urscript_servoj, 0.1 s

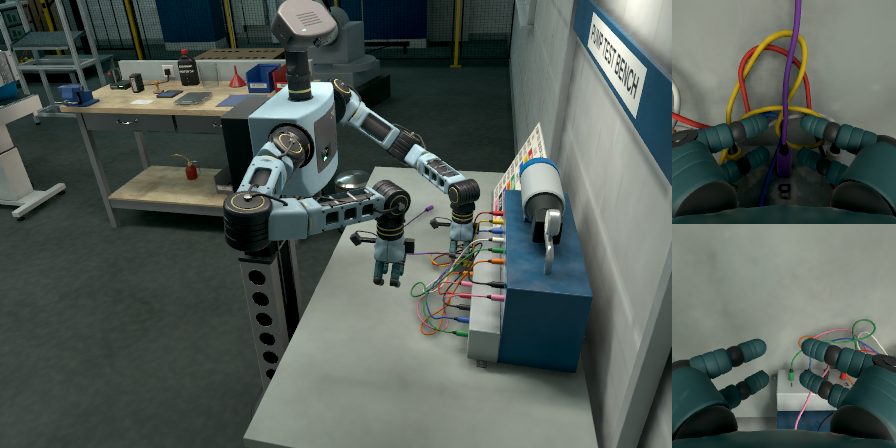R joints 51 88 -60 131 84 -85 -47, 347 -323 186, 0 1 -100, 0 100 1, 29, tips 19 -23 109, 19 23 109, -19 23 109, -19 -23 109. L joints 50 13 -68 72 50 -87 -39, 490 47 26, 0 0 -100, 2 100 0, 27, tips 19 22 109, 19 -21 108, -19 -22 109, -19 21 108. Torso joints 811. Base. Camera 524 -1291 917, -26 83 -50, 96 26 -6
servoj([0.8951, 1.5341, -1.0402, 2.2895, 1.4622, -1.4758, -0.8163]) # right
rq_move(188) # right
set_thumb([0.019, -0.023, 0.109]) # right
set_index([0.019, 0.023, 0.109]) # right
set_middle([-0.019, 0.023, 0.109]) # right
set_ring([-0.019, -0.023, 0.109]) # right
servoj([0.8706, 0.2349, -1.1926, 1.2612, 0.8731, -1.5118, -0.6797]) # left
rq_move(194) # left
set_thumb([0.019, 0.022, 0.109]) # left
set_index([0.019, -0.021, 0.108]) # left
set_middle([-0.019, -0.022, 0.109]) # left
set_ring([-0.019, 0.021, 0.108]) # left
set_torso([0.811])
set_base([0.000, 0.000, 0.0000])

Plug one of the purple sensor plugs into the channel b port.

servoj([0.8952, 1.5326, -1.0401, 2.2896, 1.4619, -1.4766, -0.8151]) # right
servoj([0.8712, 0.2372, -1.1903, 1.2649, 0.8752, -1.5149, -0.6782]) # left
rq_move(185) # left
set_thumb([0.019, 0.024, 0.109]) # left
set_index([0.019, -0.023, 0.109]) # left
set_middle([-0.019, -0.027, 0.109]) # left
set_ring([-0.019, 0.027, 0.110]) # left
